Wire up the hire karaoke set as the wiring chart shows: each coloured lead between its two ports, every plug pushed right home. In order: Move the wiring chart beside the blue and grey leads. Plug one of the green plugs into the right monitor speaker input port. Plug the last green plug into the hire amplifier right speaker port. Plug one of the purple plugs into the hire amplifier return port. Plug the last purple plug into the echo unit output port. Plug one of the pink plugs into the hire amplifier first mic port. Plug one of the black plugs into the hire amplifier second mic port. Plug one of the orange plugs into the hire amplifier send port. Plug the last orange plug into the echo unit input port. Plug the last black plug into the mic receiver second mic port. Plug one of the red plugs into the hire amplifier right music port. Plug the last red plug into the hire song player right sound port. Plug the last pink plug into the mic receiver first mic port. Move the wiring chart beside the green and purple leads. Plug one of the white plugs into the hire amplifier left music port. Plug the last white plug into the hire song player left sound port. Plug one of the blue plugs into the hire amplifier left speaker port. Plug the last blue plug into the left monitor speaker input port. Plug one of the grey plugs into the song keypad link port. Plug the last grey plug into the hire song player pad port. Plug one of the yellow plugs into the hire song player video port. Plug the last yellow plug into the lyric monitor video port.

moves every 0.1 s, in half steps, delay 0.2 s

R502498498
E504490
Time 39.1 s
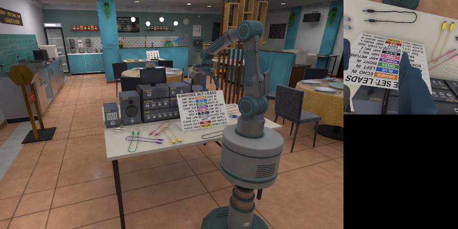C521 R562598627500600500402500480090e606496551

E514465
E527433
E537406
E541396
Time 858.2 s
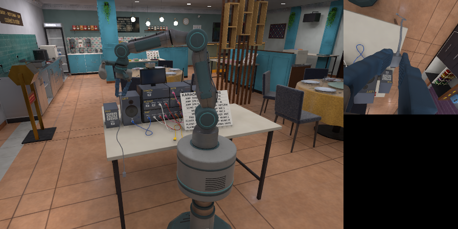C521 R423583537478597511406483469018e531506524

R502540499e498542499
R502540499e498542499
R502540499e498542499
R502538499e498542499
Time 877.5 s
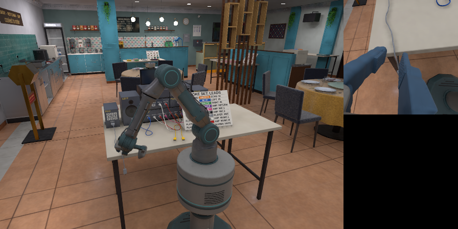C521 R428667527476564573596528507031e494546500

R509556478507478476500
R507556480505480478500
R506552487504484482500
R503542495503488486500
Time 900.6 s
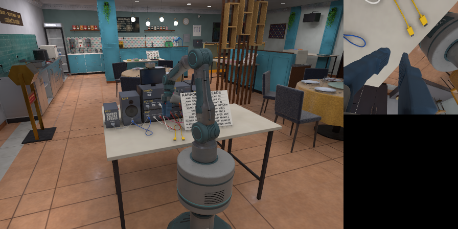C521 R493637593496596472563481425024e538530539

R528518490499466499500
R526520489499466499500
R522522489497466500500
R517528489496466498500
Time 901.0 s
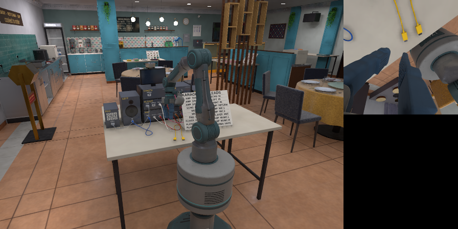C521 R498641592504595470579479443024e537531540

R515534490496466498500
R512540488497466499500
R510546488497468499500
R510550489497470499500
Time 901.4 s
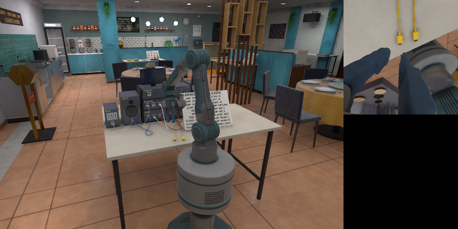C521 R502647590512594470591477465024e535532543

R512552491498474501500
R513550494500480500500
R514548497500486500500
R512540497
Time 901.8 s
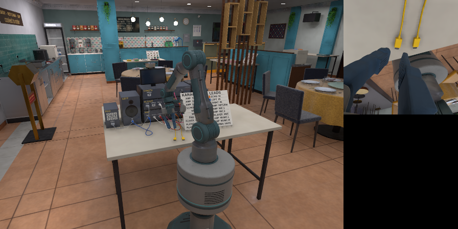C521 R504658588519594471596476486024e530533548

R510530498
R506516497
hold
hold
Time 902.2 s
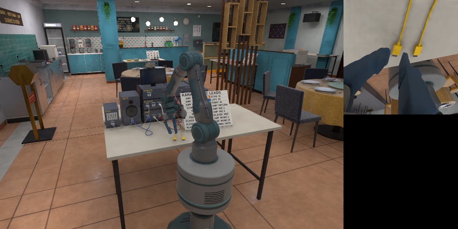C521 R506667587521593472597476493024e527536553

hold
R504502499
R506510499500502500500
R506516497500504500500
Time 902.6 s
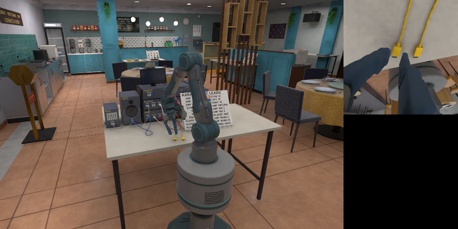C521 R506668587521594472597476492024e527536554

R504518497500504500500
R505518497
R507518496
R505516497
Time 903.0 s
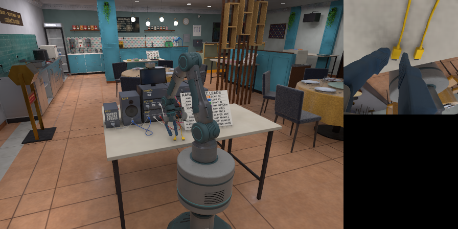C521 R507671587521594471597476490024e526537556

R503514497
R504510499
R506506499500502500497
R504504499500502500507
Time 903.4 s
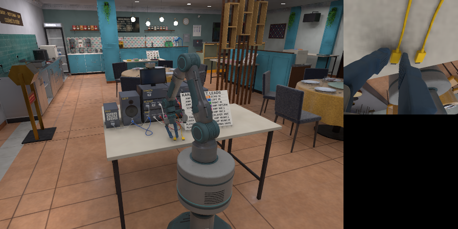C521 R507675587521593471596476490024e524538558

R500504498
R500506498
R500506498
R502504500
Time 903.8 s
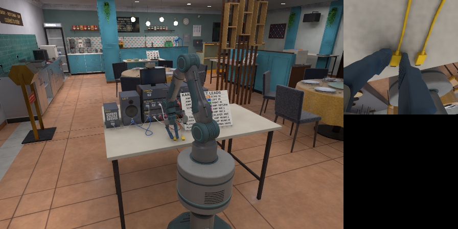C521 R508677587521593471596476489020e524539559

R502504500500500502480
hold
hold
hold
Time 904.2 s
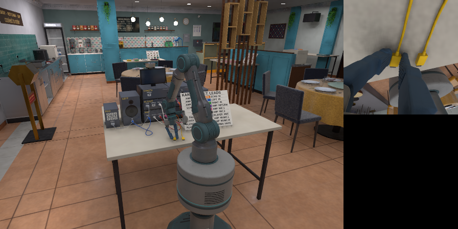C521 R508677587520594471597476490020e524539560

hold
R502504500500498500500
hold
hold
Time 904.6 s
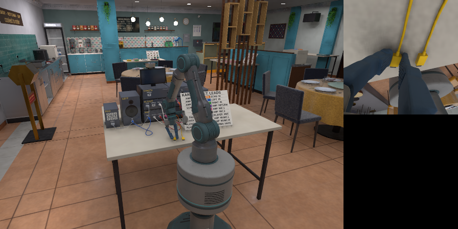C521 R508677587520594471597476489018e524539560

R502490500
R500476498500502500500
R487468488500506500500
R473468479502512500500
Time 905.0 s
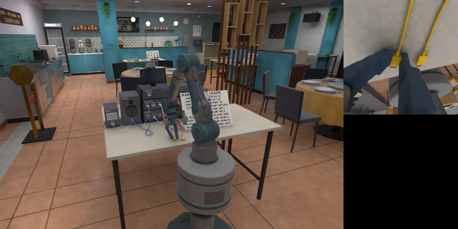C521 R508677587520594471597476490018e524539560

R461474474502516501500
R455478472501520502500
R452482471501522502500
R447484469501522502500
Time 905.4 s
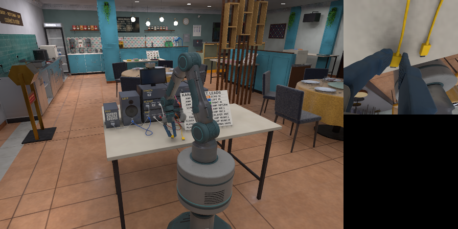C521 R502671584518594471595476482018e525536554

R446484465501522502500
R446484464501522502500
R446482466501522502500
R447482467499522503500
